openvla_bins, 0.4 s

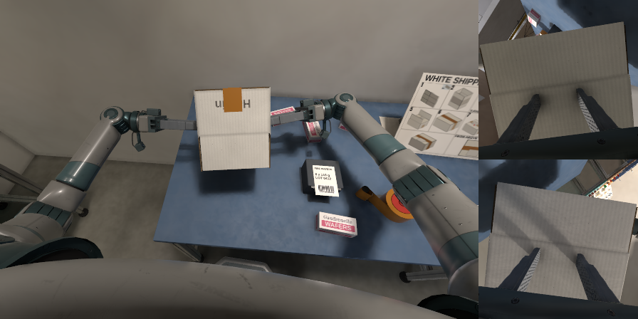R 90 -126 702, -98 19 -1, 6 23 -97, 70. L -133 -111 693, 100 4 7, -6 -23 97, 70. Base. Head 8 58. Camera 1515, 0 -53 -85

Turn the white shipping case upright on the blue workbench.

128 130 129 69 131 134 139 129 129 129 70 133 117 140 128 128 128 128 128
